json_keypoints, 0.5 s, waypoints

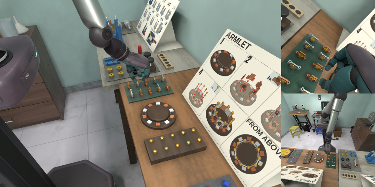R 473 113 90, -1 0 -100, 100 3 -1, 10, tips 15 29 125, 15 65 126, 6 43 75, -10 40 66, -21 39 60. Base. Camera 357 -486 525, 15 75 -64, 97 -24 -7
{"arm": {"points": [473.5, 113.3, 210.0, 458.0, 112.9, 90.1, 487.7, 113.8, 89.9], "thumb": [15.0, 29.4, 124.5], "index": [15.3, 64.6, 125.5], "middle": [6.2, 43.5, 74.6], "ring": [-9.6, 40.0, 66.1], "little": [-21.5, 38.8, 59.8]}, "base": [0.0, 0.0, 0.000]}

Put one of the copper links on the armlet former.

{"arm": {"points": [475.4, 115.3, 148.2, 459.9, 115.2, 28.3, 489.9, 115.2, 28.2], "thumb": [14.8, 29.1, 124.6], "index": [15.2, 65.1, 125.6], "middle": [6.1, 43.4, 74.6], "ring": [-9.7, 40.1, 65.4], "little": [-21.3, 38.8, 59.9]}}
